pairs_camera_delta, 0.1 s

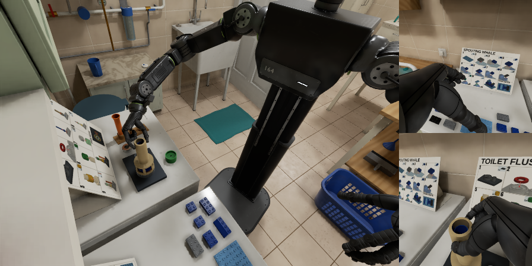R -219 38 691, 39 91 16, -76 42 -50, 25, tips 12 12 104, 13 63 105, 5 37 62, -8 34 55, -18 33 50. L 260 154 336, -66 32 68, 38 -64 66, 81, tips 13 10 103, 18 -89 104, 3 -90 105, -11 -90 102, -24 -88 86. Base. Camera 1581, 9 -69 -71

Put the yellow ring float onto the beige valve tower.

R: position x=+2 y=+2 z=-1 rotation rx=+0.0 ry=+0.0 rz=-0.1 grip=-17 thumb thumb_x=+2 thumb_y=+22 thumb_z=-5 index index_x=+2 index_y=-20 index_z=-5 middle middle_x=+0 middle_y=+0 middle_z=-3 ring ring_x=+0 ring_y=+0 ring_z=-3 little little_x=+1 little_y=+0 little_z=-2 | L: position x=+0 y=+1 z=+0 | base forward=+0 left=+0 turn_left=+0.0
